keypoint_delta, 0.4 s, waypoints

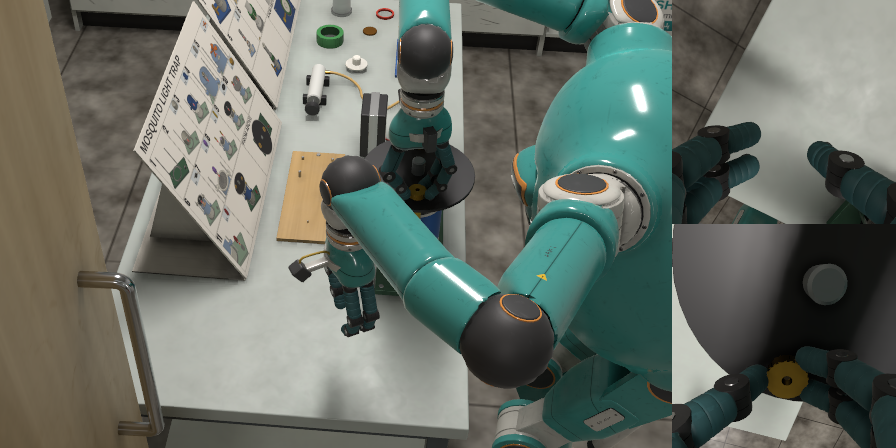R 126 924 1036, 2 100 -2, 96 -1 29, 17, tips 0 -18 145, 12 16 147, -12 17 146. L 24 990 851, 0 100 0, -40 0 92, 30, tips 0 24 145, 12 -23 146, -12 -23 146. Base. Camera 1140, 1 69 72, 100 -1 0

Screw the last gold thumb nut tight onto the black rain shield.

R504501502511501522476501476t500513495i500490497m500490497 L500500500498499504501499496t500500500i500500500m500500500 B500500500
